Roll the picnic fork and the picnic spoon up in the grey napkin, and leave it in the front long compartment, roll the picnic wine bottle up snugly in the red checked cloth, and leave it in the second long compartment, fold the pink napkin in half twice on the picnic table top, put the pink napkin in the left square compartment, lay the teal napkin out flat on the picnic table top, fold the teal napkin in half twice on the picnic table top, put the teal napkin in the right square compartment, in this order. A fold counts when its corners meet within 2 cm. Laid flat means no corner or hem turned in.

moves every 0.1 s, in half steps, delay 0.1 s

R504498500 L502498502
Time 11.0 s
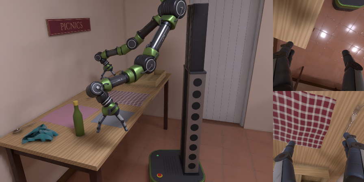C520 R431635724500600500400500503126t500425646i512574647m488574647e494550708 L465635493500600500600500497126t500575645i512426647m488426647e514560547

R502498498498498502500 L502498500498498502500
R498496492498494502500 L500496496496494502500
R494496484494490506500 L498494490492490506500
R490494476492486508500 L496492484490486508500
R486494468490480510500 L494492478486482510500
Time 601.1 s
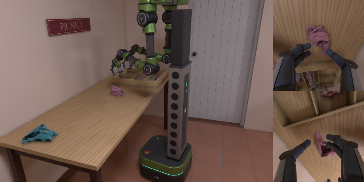C520 R472624791483598498584514447040t500471646i512528647m488528647e575594756 L450624728494599516412487545039t500529645i512473646m488472646e529593653

R494516494500498500500t500492500i500508500m500508500 L506514506
R488528488500496498500 L510528512498500498500i500498500
R482540484498494496500 L512540518
R478548482498494496500 L514546522498498498500
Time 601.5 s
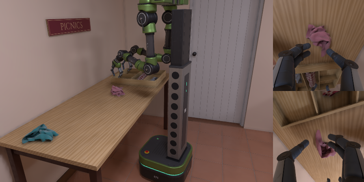C520 R470628790484599498585513448054t500464646i512535647m488534647e574594756 L451628730494599515412488545043t500530645i512471647m488471646e529593653

R474552482498494496500 L514550524498498496500
R476552482498494498500 L514550524
R476550482498494498500 L516548524
R476550480498494498500 L518548522500498498500
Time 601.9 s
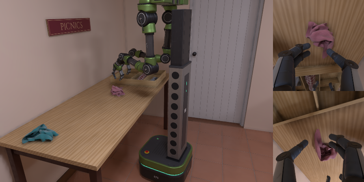C520 R465637787486599496587510451055t500463646i512536646m488535647e571593757 L453637734496599514411490545043t500531645i512471647m488471646e527593654

R476550478500494496500 L518550522500498498500
R476550480500494496500 L518550522498498496500
R474550482498494496500 L516550524
R474552484498492498500 L516548524498500496500
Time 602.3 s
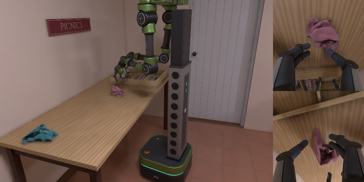C520 R461646784489599495588508454055t500463646i512536646m488535647e567593758 L456645738498599513411492544043t500531645i512471647m488471646e526593655

R474552484498492498500 L516550524
R476552482498494498500 L518550524498500496500
R478548482498494498500 L518548522
R480540484500496498500 L514540518500498498500
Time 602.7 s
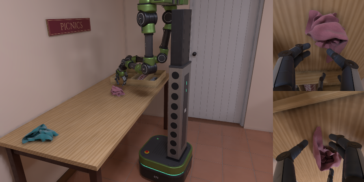C520 R456655781491599493590506458055t500463646i512536646m488535647e562592759 L458654742500599512410495544043t500531645i512471647m488471646e524594657

R486530488500496498500 L510530514
R490516492
hold
hold
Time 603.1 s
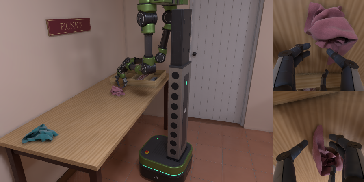C520 R454659780492599493591505459055t500463646i512536646m488535647e559592759 L459658744500599512410495543043t500531645i512471647m488471646e523594658

hold
R498504500500500498500t500504500i500496500m500495500 L504506502498496498500
R494510500500502494500t500511500i500489500m500489500 L506512506498490498500
R490518500500502490500t500504499i500497499m500497499 L510520512498484498500
R486522498500504488500t500502500i500498500m500497500 L510526514498478498500
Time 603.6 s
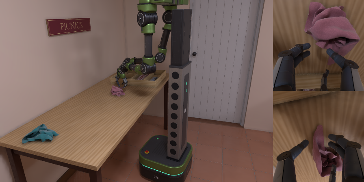C520 R454660780494600493591503459044t500469646i512530647m488530647e556591760 L460659744501599511409496540043t500531645i512471647m488471646e522594660

R490526498500504486500t500501500i500499500m500499500 L510530512496474498500
R494526498500504486500t500508499i500494500m500493499 L510532510496476498500
R498528500t500503500i500497500m500497500 L508532506498482500500
R500528500i500499500m500499500 L506532502498488502500
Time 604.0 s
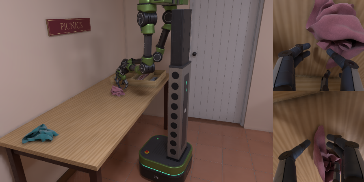C520 R452664780501600493590496457037t500473645i512527646m488526646e550589761 L461664746500600509404498528043t500531645i512471647m488471646e520594663

R502528500t500505499i500496499m500496499 L504532500498492504500
R502526500t500501500i500498500m500499500 L500528500498494506500
R502522500t500504499i500497499m500496499 L498522502
R502518500t500499501i500500501m500501501 L498518502
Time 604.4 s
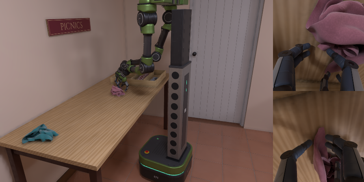C520 R452669780502600493590495457032t500476645i512525646m488524646e548589761 L462669747498600508403496523043t500531645i512471647m488471646e520593665

R502514500 L494512502500498502500
R502510500t500498501i500500501 L492510502
L492504502
L494502502
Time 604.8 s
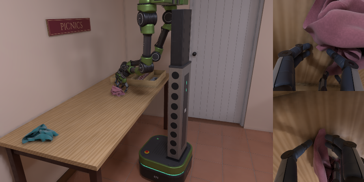C520 R452672780502600493590495457033t500475646i512525647m488525647e547589761 L460672747497600508403495522043t500531645i512471647m488471646e519593666

L496500500
hold
hold
hold
